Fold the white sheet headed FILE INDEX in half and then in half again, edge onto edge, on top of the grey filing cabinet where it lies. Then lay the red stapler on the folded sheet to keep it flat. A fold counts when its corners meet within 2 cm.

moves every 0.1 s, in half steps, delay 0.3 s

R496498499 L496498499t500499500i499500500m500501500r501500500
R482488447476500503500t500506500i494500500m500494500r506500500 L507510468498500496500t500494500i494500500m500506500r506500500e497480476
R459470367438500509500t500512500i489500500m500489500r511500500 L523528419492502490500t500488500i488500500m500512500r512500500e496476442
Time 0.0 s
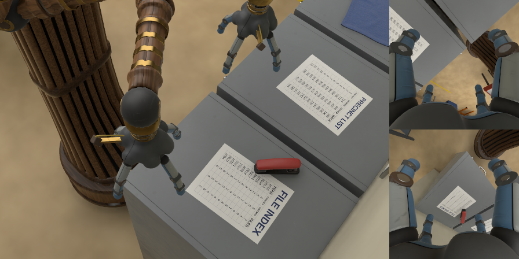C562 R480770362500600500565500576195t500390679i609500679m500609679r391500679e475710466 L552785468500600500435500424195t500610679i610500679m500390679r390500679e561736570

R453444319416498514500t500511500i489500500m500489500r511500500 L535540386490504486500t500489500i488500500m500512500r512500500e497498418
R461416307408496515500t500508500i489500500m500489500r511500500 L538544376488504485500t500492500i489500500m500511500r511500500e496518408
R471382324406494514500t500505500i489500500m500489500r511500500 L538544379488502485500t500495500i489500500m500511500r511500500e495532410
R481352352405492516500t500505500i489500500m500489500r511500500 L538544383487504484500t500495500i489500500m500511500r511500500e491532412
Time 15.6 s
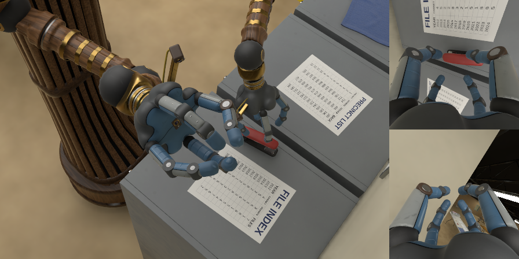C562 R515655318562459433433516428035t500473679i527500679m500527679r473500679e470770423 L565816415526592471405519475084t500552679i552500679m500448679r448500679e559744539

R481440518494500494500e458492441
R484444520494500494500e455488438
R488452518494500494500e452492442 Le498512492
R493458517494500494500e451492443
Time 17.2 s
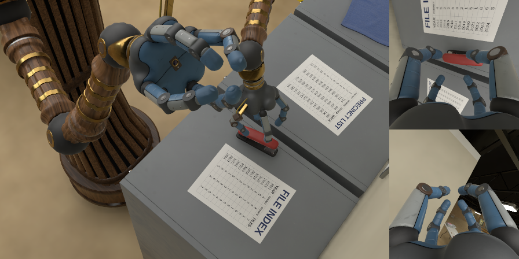C562 R514627332557444440435514425035t500473679i527500679m500527679r473500679e426758378 L565816415526592471405519475084t500552679i552500679m500448679r448500679e559744539

R518558491504498508500e435482475
R516560484506498509500e441480480
R512564479507498512500e448488484
R506564477508498510500e447490486
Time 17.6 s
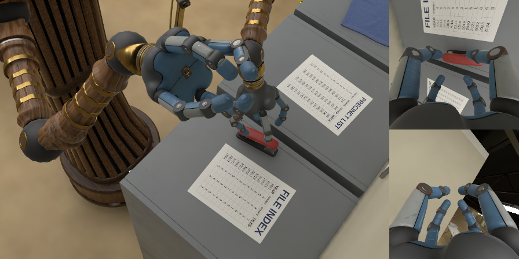C562 R519636333561448441436511424035t500473679i527500679m500527679r473500679e412755371 L564816415526592471405519475084t500552679i552500679m500448679r448500679e559745539

R505566474506500509500e450488488
R501558477506500509500e458486491
R499558480509500508500e461488493
R498550484507500507500e467488495
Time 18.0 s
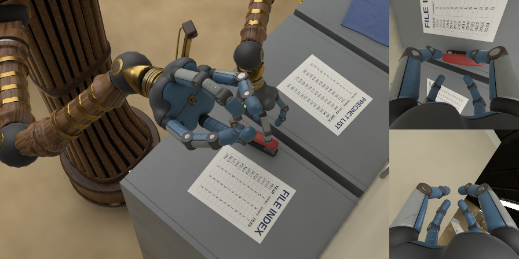C562 R522651327565455439436511424035t500473679i527500679m500527679r473500679e399753367 L564816415526592471405519475084t500552679i552500679m500448679r448500679e559745539

R497546486506500506500e476488496
R498538489506502506500e479492498
R497530491e488494499
R497522493503500502500e496496499
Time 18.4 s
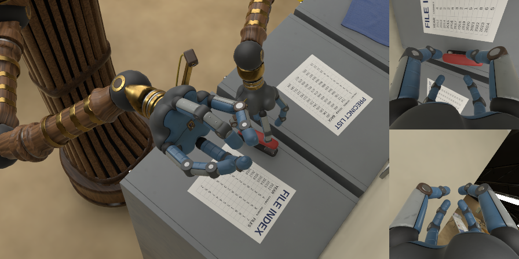C562 R522665321566461436435512425035t500473679i527500679m500527679r473500679e388750365 L564816414526592471405519475084t500552679i552500679m500448679r448500679e559745539

R497510498503500502500e500496500
Re504498501
hold
R500496507
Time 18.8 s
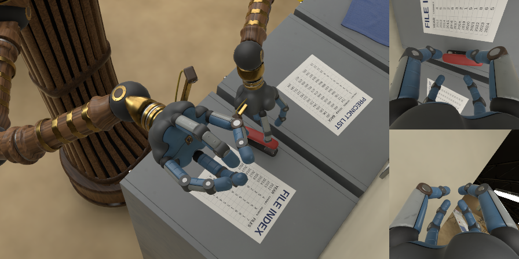C562 R522672318567464435434512426035t500473679i527500679m500527679r473500679e384749365 L564816414526592471405519475084t500552679i552500679m500448679r448500679e559745539

hold
hold
hold
hold
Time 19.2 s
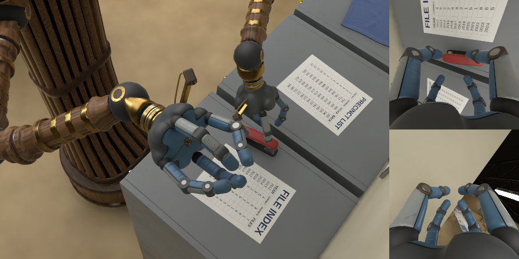C562 R522673317567466434434512426035t500473679i527500679m500527679r473500679e383748365 L564816414526592471405519475084t500552679i552500679m500448679r448500679e559745539

R500498507
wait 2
R501506503499502504500 L499500504
R513552485496512531500e493458503 L497516505
R526602465495520562500e490420508 L497532505
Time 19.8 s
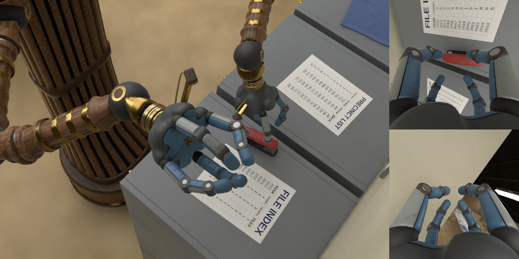C562 R522673318567466434434512426035t500473679i527500679m500527679r473500679e383748365 L564816414526592471405519475084t500552679i552500679m500448679r448500679e559745539

R532628459493520575500e496408514 L497538505
R535638466495516579500e515408520 L498538506
R532640473496508582500e528414523 L499536504
R527638485498500583500e538424526 L499538504
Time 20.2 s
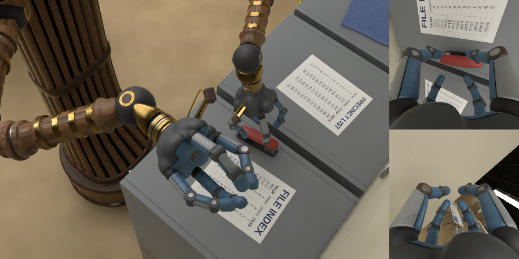C562 R526690312568484428426488433035t500473679i527500679m500527679r473500679e381740365 L564821415526592472405519475084t500552679i552500679m500448679r448500679e559747539

R518634495499494581500e544432527 L499538504
R512630508499488581500e555450525 L497534505
R506624516500482579500e558468522 L497518505
R502622523501476578500e561486517
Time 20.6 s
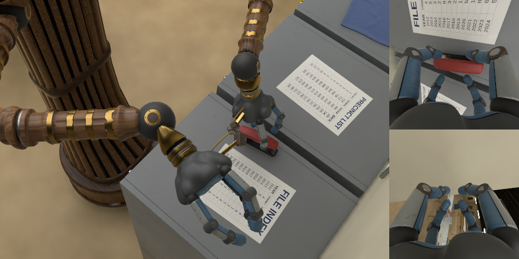C562 R533722305563520425444444438035t500473679i527500679m500527679r473500679e383722369 L564830415526592472405519475084t500552679i552500679m500448679r448500679e559751539

R494616530503470574500e560502511 L499498504
R492610538507466572500e561514510
R488604543508460570500e560526507
R485598548509454566500e558534503
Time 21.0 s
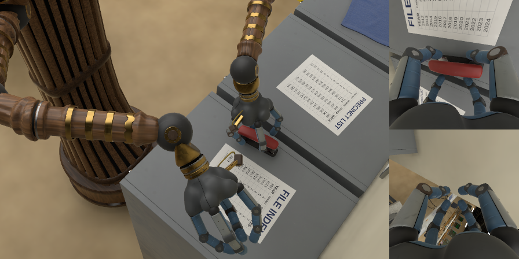C562 R534752308552553433494424435035t500473679i527500679m500527679r473500679e392713374 L564833415526592471405519475084t500552679i552500679m500448679r448500679e559754538

R480590554512450561500e555538501
R479582560514446558500e557542502
R475572563516442554500e555544504
R474566564519440551500e556546506
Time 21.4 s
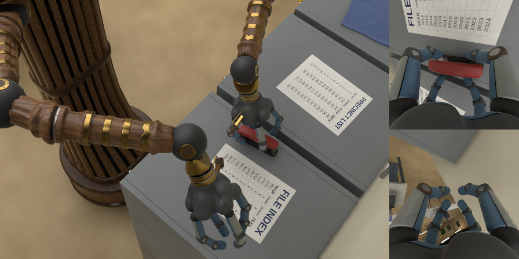C562 R531776318536579451552439440035t500473679i527500679m500527679r473500679e401716375 L564833415526592471405519475084t500552679i552500679m500448679r448500679e559754538

R473556569522438546500e555546508
R472548570525436541500e554546510
R472538570528434533500e552546508
R473532566527438528500e549544509
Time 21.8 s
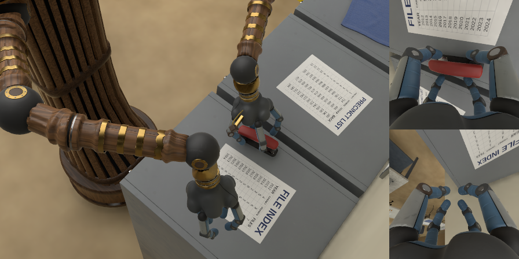C562 R525793332518595475591474468035t500473679i527500679m500527679r473500679e408723375 L564833415526592471405519475084t500552679i552500679m500448679r448500679e559754539

R483516544518460517500
hold
R495498504
hold
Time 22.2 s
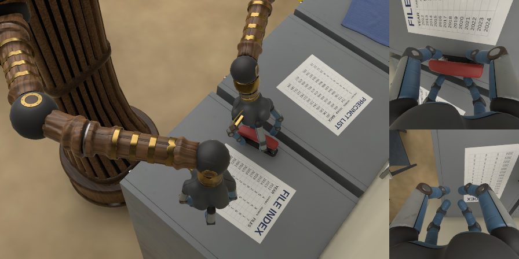C562 R519801347502600498599499511035t500473679i527500679m500527679r473500679e415730375 L564833415526592471405519475084t500552679i552500679m500448679r448500679e559754539

hold
hold
R499500502
R497500501 L501500503
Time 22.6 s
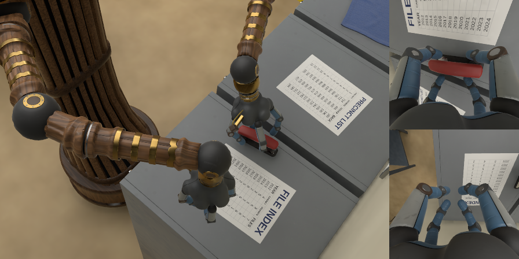C562 R519801347500600500599500513035t500473679i527500679m500527679r473500679e416731376 L564833415526592471405519475084t500552679i552500679m500448679r448500679e559754539

hold
hold
hold
Lt500495500i494500500m500505500r505500500
hold
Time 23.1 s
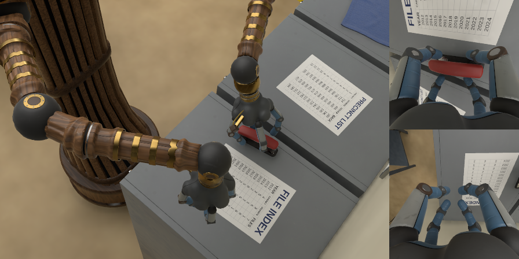C562 R519801347500600500599500513035t500473679i527500679m500527679r473500679e416732376 L564834415526592471405519475084t500552679i552500679m500448679r448500679e559754539

Lt500495500m500505500r505500500
Lt500495500i494500500m500505500r505500500
Lt500495500i495500500m500505500r505500500
Lt500495500i494500500m500505500r505500500
Lt500495500i494500500m500505500r505500500
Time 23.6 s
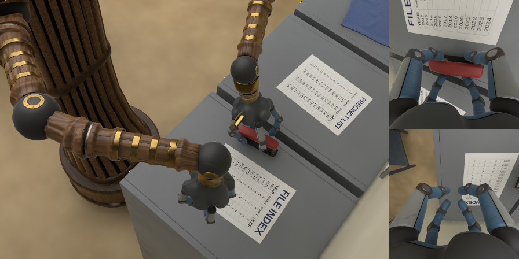C562 R519801347500600500599500513035t500473679i527500679m500527679r473500679e416731376 L564834415526592471405519475073t500546679i546500679m500453679r453500679e559754539

Lt500495500i494500500m500505500r505500500
Lt500495500i494500500m500505500r505500500
Lt500495500i499500499m500505500r505500500
Lt500495500i500500499m500505500r505500500
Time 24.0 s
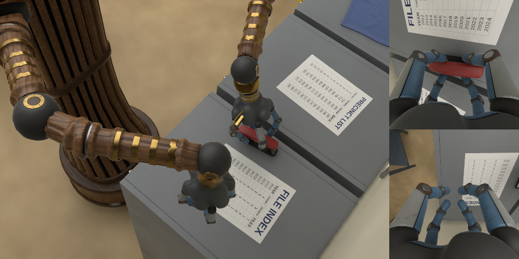C562 R519801347500600500599500513035t500473679i527500679m500527679r473500679e416731376 L564834415526592471405519475060t500539679i539500679m500459679r459500679e559754539

Lt500501500m500500499r505500500
Lt500501500m500499500r505500500
Lr505500500
Lr506500500
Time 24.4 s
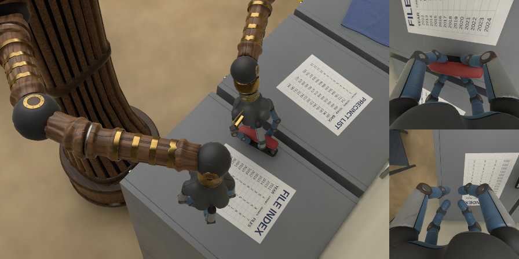C562 R518801347500600500599500513035t500473679i527500679m500527679r473500679e416731376 L564834415526592471405519475052t500535679i538500679m500463679r465500679e559754539

Lr506500500
Lt500497499i497500499m500504499r503500499
Lt500492497i490500496m500511496r509500495
Lt500488495i483499493m500517493r515500492
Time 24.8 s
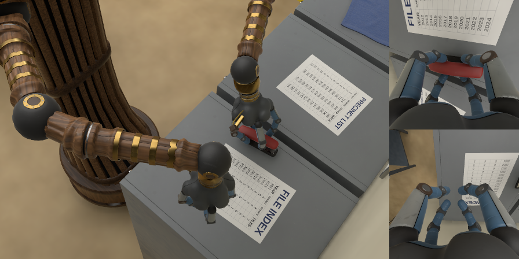C562 R519801347500600500599500513035t500473679i527500679m500527679r473500679e416731376 L564834415526592471405519475055t500536679i538500679m500462679r470500680e559754539

Lt500488495i482499493m501517493r517501491
L498496503i484498494
L498496503m503515494
Li486497494
Li486496494r514502493
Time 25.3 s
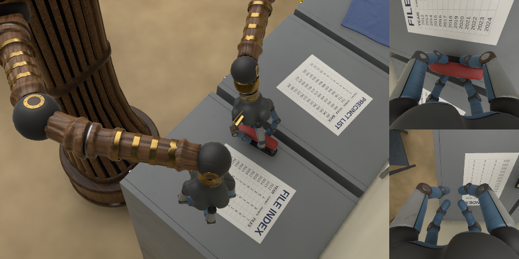C562 R519801347500600500599500513035t500473679i527500679m500527679r473500679e416731376 L564834415526592471405519475046t500532678i534502677m498466678r474499678e559754539

Lr514503493
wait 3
Li486495494m504514493
hold
hold
Li486494494m505514494r514504492
hold
hold
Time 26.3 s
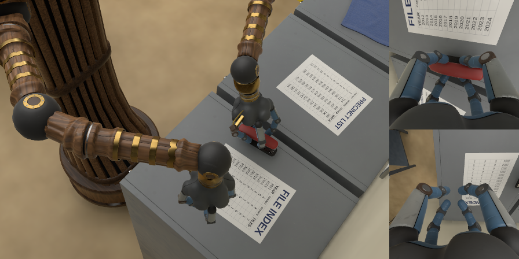C562 R519801347500600500599500513035t500473679i527500679m500527679r473500679e416731376 L564834415526592471405519475045t500531677i534502677m498467677r474499678e559754539

hold
hold
L497496505i486493494m506514494r514505493
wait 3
L508482496i485492493
L517468485500502500500
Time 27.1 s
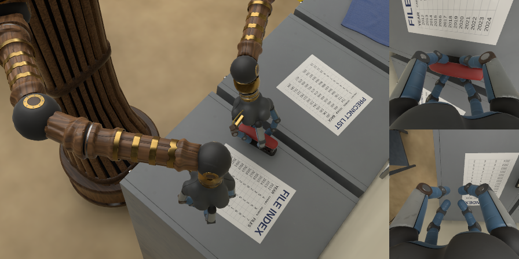C562 R519801347500600500599500513035t500473679i527500679m500527679r473500679e416731376 L564833415526592471405519475045t500531677i534502677m498467677r474499677e559754539

L528474476
L537490470500504500500
R499498502 L541496467i485491494m507515494r513505494
L541496465500504500500
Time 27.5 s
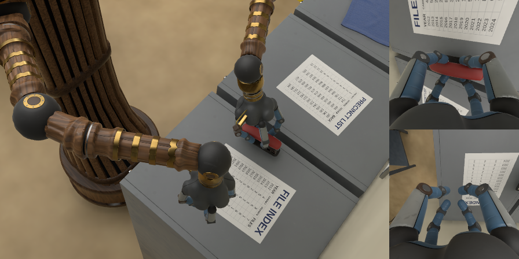C562 R519801347500600500599500513035t500473679i527500679m500527679r473500679e416731376 L567830413526592471405519476045t500531677i534502677m498467677r474499677e559752538

L541496467498504499500
L541496467498504499500
L540496469498504499500t500493497i485491493m508515493r514506493
L538494468498504499500
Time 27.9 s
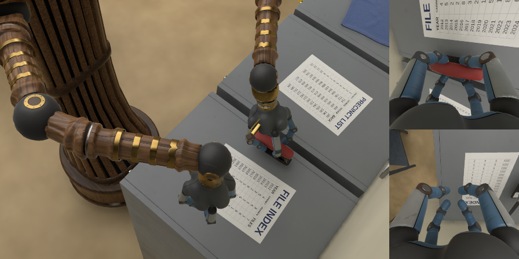C562 R519801347500600500599500513035t500473679i527500679m500527679r473500679e416732376 L576829404524593471404519479045t500531677i534501678m498466678r474499677e557753531

L541494467498504499500
L541498467498504499500
L533508472
L526514479499502497500
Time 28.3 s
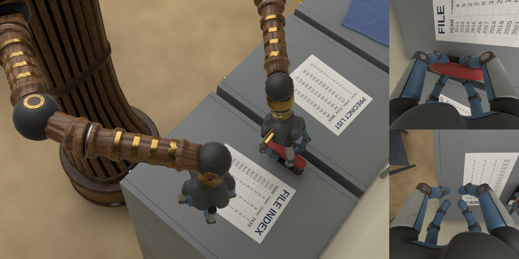C562 R519801347500600500599500513035t500473679i527500679m500527679r473500679e416731376 L586829396523593470403518482045t500531677i534501677m498466678r474499677e554755523

L514508490i485490493m509516493r513506494
hold
L498494506498500499500
hold
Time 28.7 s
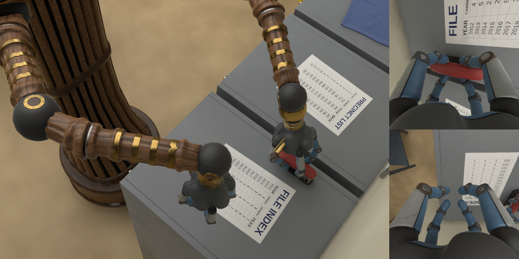C562 R519802347500600500599500513035t500473679i527500679m500527679r473500679e416731376 L593832389523593470403518484045t500531677i534501677m498466678r474499677e549758513

Lm510515493
L498498503
L498502503
L498506503
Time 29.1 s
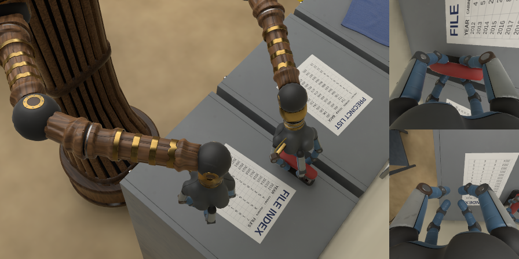C562 R519801347500600500599500513035t500473679i527500679m500527679r473500679e416731376 L593832390523592469403519484045t500531677i534501677m498466678r474500677e549758513

L498508503
L497508505
L497508505
L497510505
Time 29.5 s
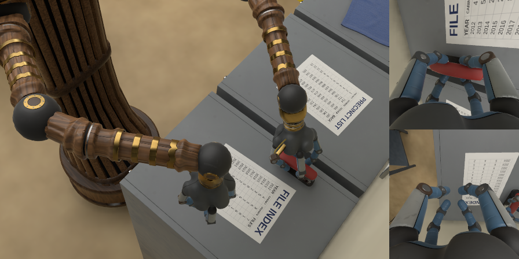C562 R519801347500600500599500513035t500473679i527500679m500527679r473500679e416731376 L594833389523592469403519484045t500531677i534501677m499466678r474499677e549759513

L498510503
L499496504500500500500
hold
hold
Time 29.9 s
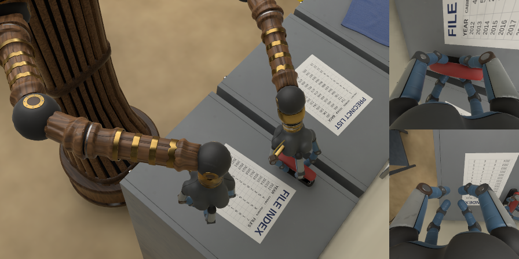C562 R519801347500600500599500513035t500473679i527500679m500527679r473500679e416731376 L593835389523592469403519484045t500531677i534501677m499466678r475499677e549760513

hold
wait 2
Lt500495498i489496496m504511496r508504496
Lt500499500i497498499m502503499r503501499
Lt500501500i501500500m500499500r499500500
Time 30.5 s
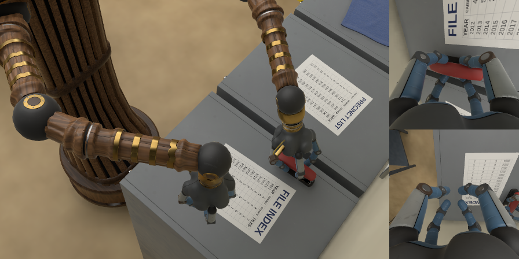C562 R519801347500600500599500513035t500473679i527500679m500527679r473500679e416731376 L593835389524592469403520484045t500531677i534501677m499466677r475500677e549760513

Lt500501500m501498500r499500500
Lt500501499i502499500m501498500r499500499
Lt500502499i502499500m501497500r498500499
Lt500507500i507498500m501493500r491501500
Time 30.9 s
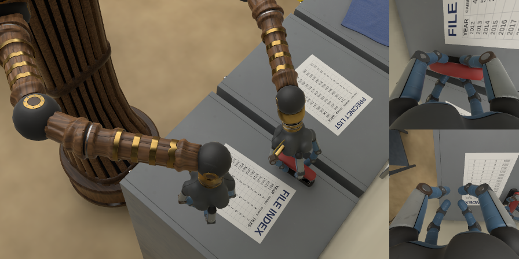C562 R519801347500600500599500513035t500473679i527500679m500527679r473500679e416731376 L593835389524592469403519484047t500532678i535502678m498465678r473499678e549760513

Lt500514501i515498501m501487501r480501501
Lt500516501i517498501m501485501r478501501
Lt500511501i510499501m501490501r484500501
Li503500500m501496500
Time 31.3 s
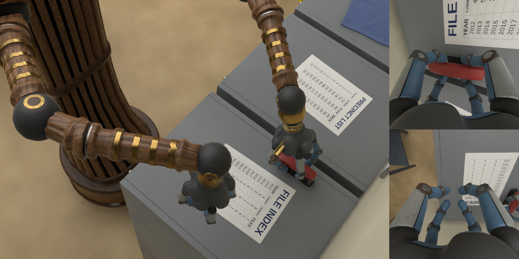C562 R519801347500600500599500513035t500473679i527500679m500527679r473500679e416731376 L594835389523592469403519484058t500538677i540501678m499460678r468500677e549760513

Li499500500
hold
hold
hold
hold
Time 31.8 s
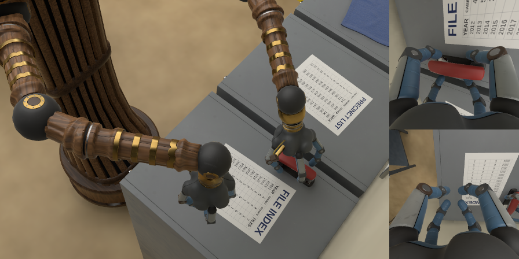C562 R519801347500600500599500513035t500473679i527500679m500527679r473500679e416731376 L593835389523592469403519484083t500551679i552500679m500449679r449500679e549760513

hold
R497498505
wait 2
L497492505
L493456507t500495500i495500500m500504500r504500500
L489418512
L487400515m500504500r504500500
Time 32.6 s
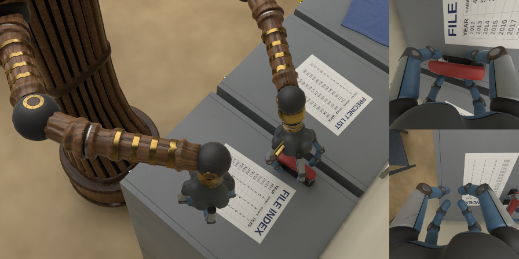C562 R518801347500600500599500513035t500473679i527500679m500527679r473500679e416731375 L593835389523592469403519484083t500551679i552500679m500449679r449500679e549760513

R499498509 L483404525i498500500
R514512522 L473418551t500495498i492500498m500508498r508500498
R529526536 L465436585502502501500t500499500i499500500m500501500r501500500
R538532547 L461454597506518494500t500495499i493500498m500507498r507500498
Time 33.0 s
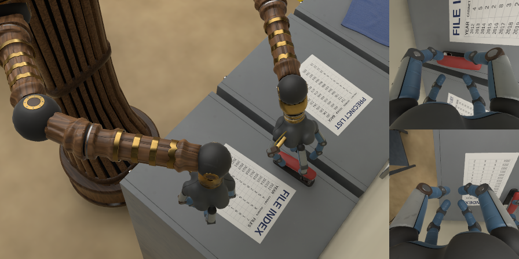C562 R519802347500600500599500513035t500473679i527500679m500527679r473500679e416731375 L592821391524592469403520484075t500547679i547500679m500452678r452500679e551751516

R541534549e553524521 L458470595513540487500t500502501i503500501m500498501r498500501
R540534548500498500500e554522524 L454482587519556482500
R536534543 L450490582522562478500
R536536543 L446494577524566478500m500498501
